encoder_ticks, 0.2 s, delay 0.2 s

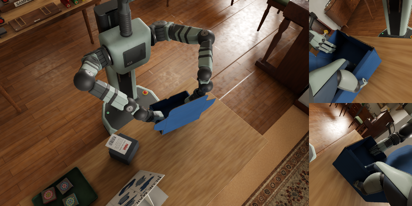R joints 130 29 34 106 9 -27 -85, 473 -88 842, -1 -2 -100, 15 99 -2, 3, tips 14 34 103, 19 50 104, 3 51 104, -10 51 101. L joints 110 27 68 81 69 -37 -136, 496 144 836, 2 30 -95, 24 92 29, 4, tips 13 -32 103, 17 -49 104, 3 -49 103, -11 -46 99. Torso joints 605. Base. Camera 988 -465 2017, -44 31 -84, 56 83 1
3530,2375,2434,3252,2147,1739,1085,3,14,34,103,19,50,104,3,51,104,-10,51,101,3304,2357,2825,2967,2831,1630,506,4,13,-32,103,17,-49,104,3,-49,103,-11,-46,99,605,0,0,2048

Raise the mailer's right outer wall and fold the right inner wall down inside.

3530,2372,2436,3253,2148,1741,1089,1,19,66,82,17,35,97,4,44,101,-9,45,98,3304,2355,2825,2971,2832,1633,510,0,16,-64,85,17,-34,97,3,-45,102,-9,-39,96,605,20,-103,2127
